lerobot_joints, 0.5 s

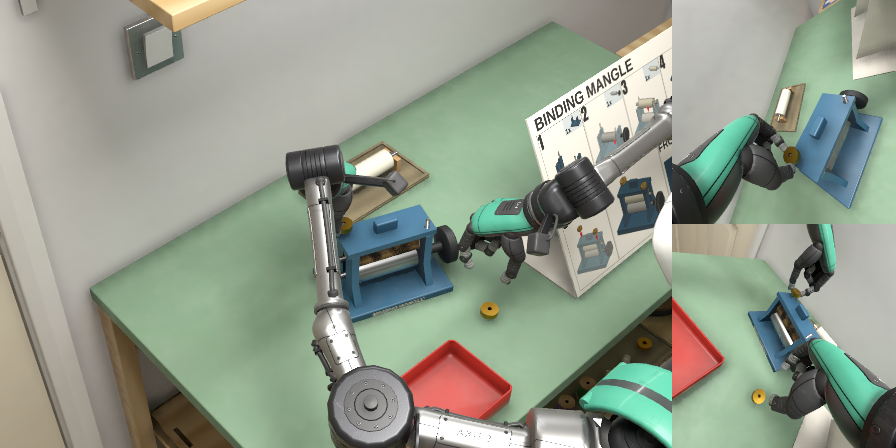R joints 115 32 -87 124 -114 83 -103, 455 23 922, 0 0 -100, 96 29 0, 26, tips 15 18 125, 16 75 126, 6 44 74, -10 40 66, -21 39 59. L joints 104 42 -72 79 96 -71 -17, 646 143 959, 2 0 -100, -60 80 -1, 9, tips 14 -30 124, 15 -64 125, 7 -45 63, -10 -43 56, -22 -41 51. Torso joints 146. Base. Camera -108 850 1967, 52 -49 -70, -68 -74 1
{"right_j1.pos": 114.7, "right_j2.pos": 32.1, "right_j3.pos": -86.6, "right_j4.pos": 123.9, "right_j5.pos": -114.3, "right_j6.pos": 83.0, "right_j7.pos": -103.2, "right_grip.pos": 27, "right_thumb_x.pos": 14.9, "right_thumb_y.pos": 18.4, "right_thumb_z.pos": 124.6, "right_index_x.pos": 15.6, "right_index_y.pos": 75.3, "right_index_z.pos": 125.8, "right_middle_x.pos": 6.0, "right_middle_y.pos": 43.8, "right_middle_z.pos": 74.0, "right_ring_x.pos": -9.6, "right_ring_y.pos": 39.9, "right_ring_z.pos": 66.0, "right_little_x.pos": -21.4, "right_little_y.pos": 39.3, "right_little_z.pos": 59.4, "left_j1.pos": 104.3, "left_j2.pos": 41.9, "left_j3.pos": -71.8, "left_j4.pos": 78.7, "left_j5.pos": 96.0, "left_j6.pos": -71.1, "left_j7.pos": -17.3, "left_grip.pos": 10, "left_thumb_x.pos": 13.7, "left_thumb_y.pos": -29.9, "left_thumb_z.pos": 123.9, "left_index_x.pos": 15.2, "left_index_y.pos": -63.9, "left_index_z.pos": 124.6, "left_middle_x.pos": 6.7, "left_middle_y.pos": -44.9, "left_middle_z.pos": 62.7, "left_ring_x.pos": -10.0, "left_ring_y.pos": -43.0, "left_ring_z.pos": 55.6, "left_little_x.pos": -21.6, "left_little_y.pos": -41.4, "left_little_z.pos": 51.2, "t1.pos": 145.5, "forward.pos": 0.0, "left.pos": 0.0, "turn_left.pos": 0.0}

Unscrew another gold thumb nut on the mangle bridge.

{"right_j1.pos": 114.7, "right_j2.pos": 32.1, "right_j3.pos": -86.6, "right_j4.pos": 123.9, "right_j5.pos": -114.3, "right_j6.pos": 83.0, "right_j7.pos": -103.2, "right_grip.pos": 27, "right_thumb_x.pos": 15.0, "right_thumb_y.pos": 18.8, "right_thumb_z.pos": 124.6, "right_index_x.pos": 15.6, "right_index_y.pos": 75.2, "right_index_z.pos": 125.8, "right_middle_x.pos": 6.0, "right_middle_y.pos": 43.9, "right_middle_z.pos": 73.6, "right_ring_x.pos": -9.6, "right_ring_y.pos": 40.2, "right_ring_z.pos": 65.3, "right_little_x.pos": -21.0, "right_little_y.pos": 39.3, "right_little_z.pos": 59.2, "left_j1.pos": 104.3, "left_j2.pos": 41.9, "left_j3.pos": -71.8, "left_j4.pos": 78.7, "left_j5.pos": 96.0, "left_j6.pos": -71.2, "left_j7.pos": -17.3, "left_grip.pos": 15, "left_thumb_x.pos": 14.1, "left_thumb_y.pos": -26.0, "left_thumb_z.pos": 124.2, "left_index_x.pos": 15.0, "left_index_y.pos": -67.8, "left_index_z.pos": 125.0, "left_middle_x.pos": 6.6, "left_middle_y.pos": -44.9, "left_middle_z.pos": 62.7, "left_ring_x.pos": -10.1, "left_ring_y.pos": -43.2, "left_ring_z.pos": 55.2, "left_little_x.pos": -20.8, "left_little_y.pos": -40.5, "left_little_z.pos": 52.0, "t1.pos": 145.5, "forward.pos": 0.0, "left.pos": 0.0, "turn_left.pos": 0.0}
